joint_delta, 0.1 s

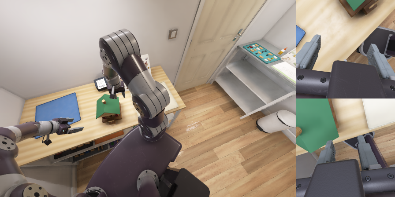R joints 11 7 33 108 1 32 30, 379 -250 277, 1 0 -100, -67 -75 -1, 46. L joints -3 29 45 71 45 43 -120, 491 61 209, 2 -48 -88, -100 -4 0, 94. Torso joints 881. Base. Head -52 59. Camera -16 -55 891, 32 -41 -85, -79 -61 0

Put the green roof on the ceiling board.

R523482503520491501485500 L500502499499499500501500 B500500500
